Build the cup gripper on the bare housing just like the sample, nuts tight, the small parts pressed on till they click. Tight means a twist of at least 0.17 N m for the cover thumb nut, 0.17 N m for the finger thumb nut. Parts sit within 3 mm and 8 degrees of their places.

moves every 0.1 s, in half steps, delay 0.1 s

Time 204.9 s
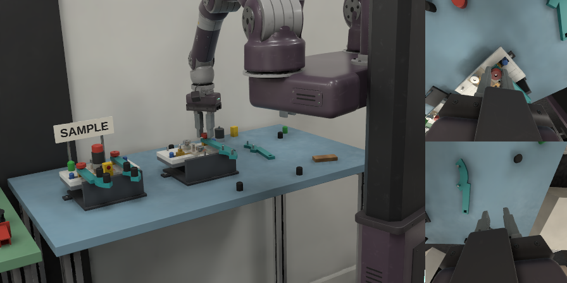C516 R551608680500600500572500569032e563486656 L484614647500600500581500442023e500508599

L500500497500614503500
L500500497500614503500
L500500497501612501500
L500500497501612501500
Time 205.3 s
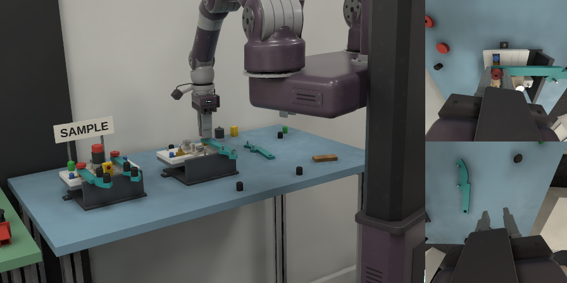C516 R551608680500600500572500569032e563486656 L484614647500600500512500401023e500508599

L500500497500614503500
L500500497499614501500
L500500497500614500500
L500500497500590500500
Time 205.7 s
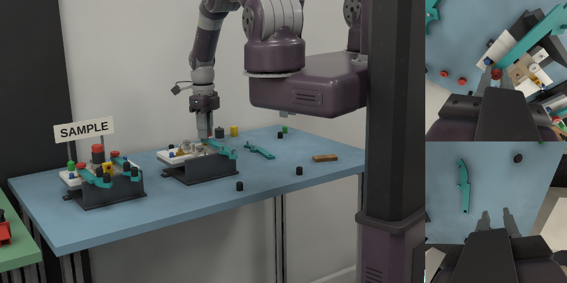C516 R551608680500600500572500569032e563486656 L484614647500600500443500418023e500508600

L500500497501546501500
hold
hold
L500500497500500500515
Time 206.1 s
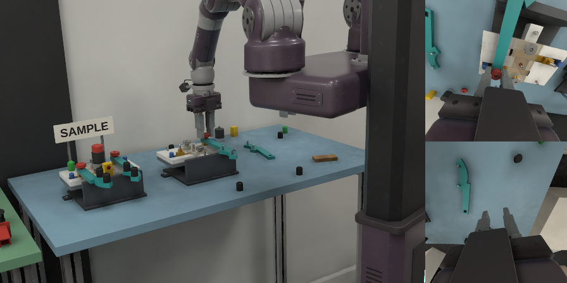C516 R551608680500600500572500569032e563486656 L484614647500600500415500447023e500507600

L500500497500500500509
hold
hold
L500498497501490499500
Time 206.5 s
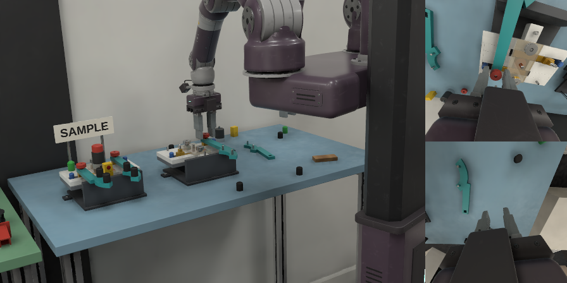C516 R551608680500600500572500569032e563486656 L484614647500600500415500448032e500508600

L499498499501452499500
L499498499501412499500
Re497502503 L500498497500392500500e501508496
L500498497499386499500
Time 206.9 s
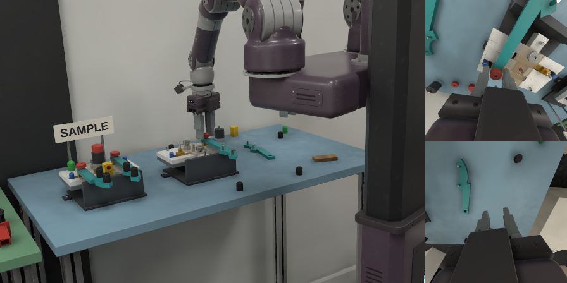C516 R551608680500600500572500569032e563486656 L484614647500600500436500423032e500508600

L500498497500384497500
L500498497501386499500
L501498496500388500500
L500498497500388500500
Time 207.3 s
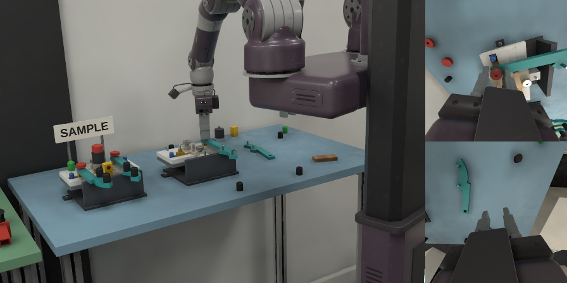C516 R551608680500600500572500569032e563486656 L484614647500600500524500403032e500508599

L500498497501386499500
L500498497500388497500
L500498497500386497500
L500498497500386500500
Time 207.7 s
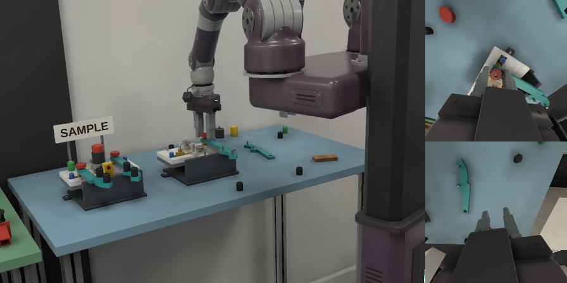C516 R551608680500600500572500569032e563486656 L484614647500600500588500452032e500508599

L501498496500386500500
L500498497501388499500
L500498497500388497500
L500498497500386497500
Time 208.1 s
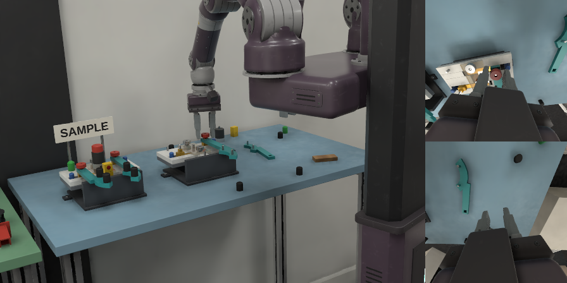C516 R551608680500600500572500569032e563486656 L484614647500600500597500524032e500508599

L500498497501386499500
L500498497500386500500
L500498497500386500500
L500498497501386499500
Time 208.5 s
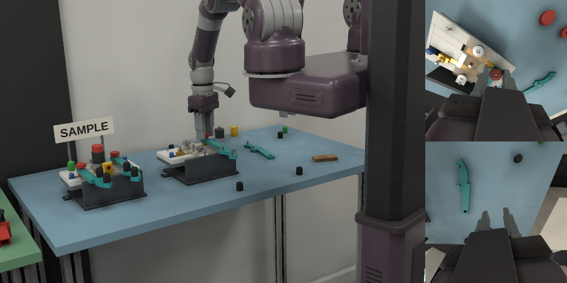C516 R551608680500600500572500569032e563486656 L484614647500600500539500592032e500508600

L501498496501386499500
L500498497501388499500
L500498497501386499500
L500498497501386499500
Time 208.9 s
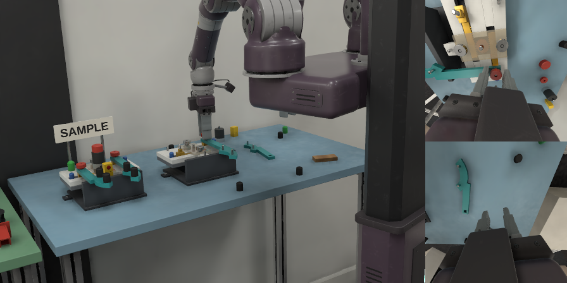C516 R551608680500600500572500569032e563486656 L484614647500600500458500591032e500508600

L500498497501386499500
L500498497500388500500
L500498497500386500500
L500498497501394499500
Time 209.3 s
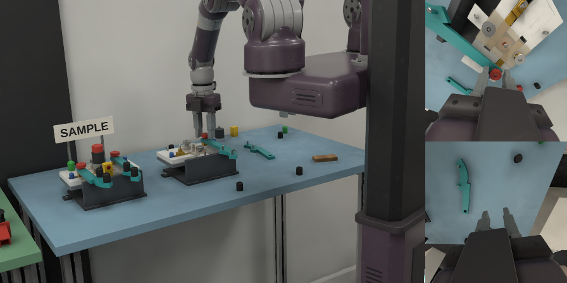C516 R551608680500600500572500569032e563486656 L484614647500600500408500540032e500508600

L500498497501432499500
L500498497500474500500
hold
hold
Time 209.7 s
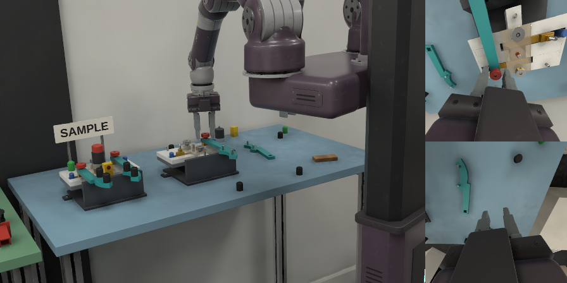C516 R551608680500600500572500569032e563486656 L484614647500600500401500490032e500508600

L500498497500500500468
hold
hold
hold
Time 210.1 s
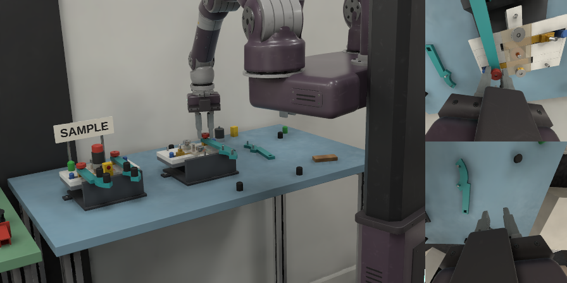C516 R551608680500600500572500569032e563486656 L484614647500600500401500489023e500508600

L500498497500508500500
L500498497500548500500
L500498497500590500500
L500498497501610501500
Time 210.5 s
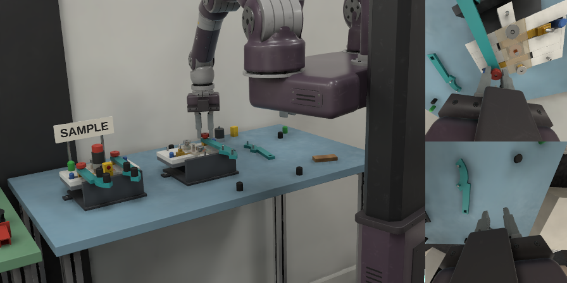C516 R551608680500600500572500569032e563486656 L484614647500600500401500512023e500508600

L500498497501614501500
L500498497500614500500
L500498497499612501500
L500498497500612503500
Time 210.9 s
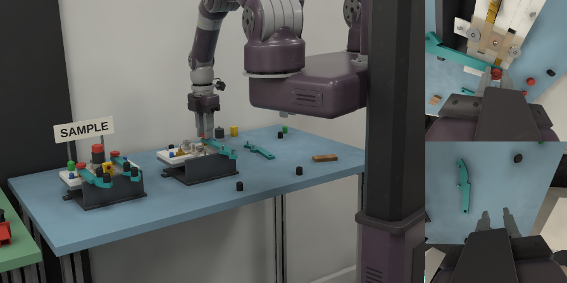C516 R551608680500600500572500569032e563486656 L484614647501600500442500582023e500507600

L500498497501614501500
L500498497500614500500
L500498497499614501500
L500498497500614503500
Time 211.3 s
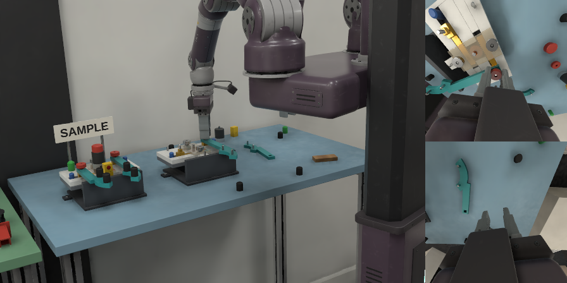C516 R551608680500600500572500569032e563486656 L484614647501600500532500595023e500507600

L500498497501612501500
L500498497501614501500
L499498499500614503500
L499498499499614501500
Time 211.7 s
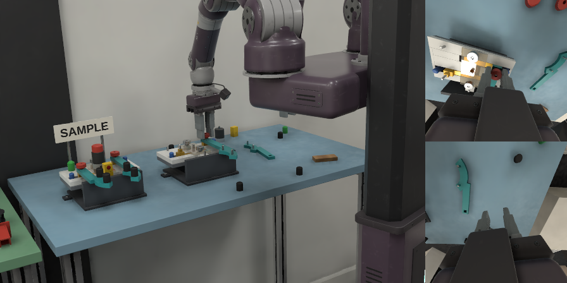C516 R551608680500600500572500569032e563486656 L484614647500600500591500541023e500507600

L499498499499614501500
L500498497501614501500
L500498497501614501500
L500498497501614501500
